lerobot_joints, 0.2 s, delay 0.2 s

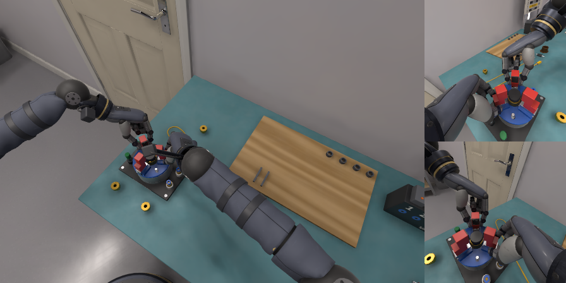R joints 82 46 -89 106 67 -44 64, 566 -72 89, -9 46 -89, 98 20 0, 5, tips 14 32 124, 16 59 126, 6 45 63, -10 43 56, -22 42 51. L joints 68 25 -62 75 93 -65 1, 591 5 89, -34 -31 -89, -67 74 0, 5, tips 15 -33 124, 16 -61 126, 7 -45 63, -10 -42 56, -22 -42 51. Torso joints 661. Camera 283 -260 703, 51 10 -86, 23 -97 2
{"right_j1.pos": 81.8, "right_j2.pos": 46.5, "right_j3.pos": -89.4, "right_j4.pos": 105.5, "right_j5.pos": 66.9, "right_j6.pos": -43.7, "right_j7.pos": 64.4, "right_grip.pos": 6, "right_thumb_x.pos": 14.2, "right_thumb_y.pos": 31.7, "right_thumb_z.pos": 124.0, "right_index_x.pos": 15.6, "right_index_y.pos": 59.4, "right_index_z.pos": 125.7, "right_middle_x.pos": 6.5, "right_middle_y.pos": 44.8, "right_middle_z.pos": 62.9, "right_ring_x.pos": -9.9, "right_ring_y.pos": 42.7, "right_ring_z.pos": 55.8, "right_little_x.pos": -21.7, "right_little_y.pos": 41.5, "right_little_z.pos": 51.1, "left_j1.pos": 68.0, "left_j2.pos": 24.6, "left_j3.pos": -62.4, "left_j4.pos": 74.5, "left_j5.pos": 93.2, "left_j6.pos": -64.8, "left_j7.pos": 0.8, "left_grip.pos": 5, "left_thumb_x.pos": 14.8, "left_thumb_y.pos": -32.7, "left_thumb_z.pos": 123.8, "left_index_x.pos": 15.9, "left_index_y.pos": -60.5, "left_index_z.pos": 125.9, "left_middle_x.pos": 6.6, "left_middle_y.pos": -44.7, "left_middle_z.pos": 62.7, "left_ring_x.pos": -9.6, "left_ring_y.pos": -42.1, "left_ring_z.pos": 56.2, "left_little_x.pos": -22.0, "left_little_y.pos": -42.1, "left_little_z.pos": 50.7, "t1.pos": 660.9}

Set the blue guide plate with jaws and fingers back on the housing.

{"right_j1.pos": 81.8, "right_j2.pos": 46.2, "right_j3.pos": -89.3, "right_j4.pos": 105.6, "right_j5.pos": 66.9, "right_j6.pos": -43.5, "right_j7.pos": 64.5, "right_grip.pos": 16, "right_thumb_x.pos": 15.2, "right_thumb_y.pos": 22.5, "right_thumb_z.pos": 124.9, "right_index_x.pos": 15.6, "right_index_y.pos": 71.5, "right_index_z.pos": 125.6, "right_middle_x.pos": 6.5, "right_middle_y.pos": 43.8, "right_middle_z.pos": 69.9, "right_ring_x.pos": -9.9, "right_ring_y.pos": 40.6, "right_ring_z.pos": 64.5, "right_little_x.pos": -20.8, "right_little_y.pos": 39.6, "right_little_z.pos": 58.4, "left_j1.pos": 67.9, "left_j2.pos": 24.4, "left_j3.pos": -62.5, "left_j4.pos": 74.8, "left_j5.pos": 93.4, "left_j6.pos": -64.8, "left_j7.pos": 0.9, "left_grip.pos": 16, "left_thumb_x.pos": 14.7, "left_thumb_y.pos": -22.6, "left_thumb_z.pos": 124.8, "left_index_x.pos": 14.9, "left_index_y.pos": -70.7, "left_index_z.pos": 125.6, "left_middle_x.pos": 6.7, "left_middle_y.pos": -43.2, "left_middle_z.pos": 72.7, "left_ring_x.pos": -10.0, "left_ring_y.pos": -40.1, "left_ring_z.pos": 64.7, "left_little_x.pos": -21.0, "left_little_y.pos": -40.1, "left_little_z.pos": 56.7, "t1.pos": 660.9}
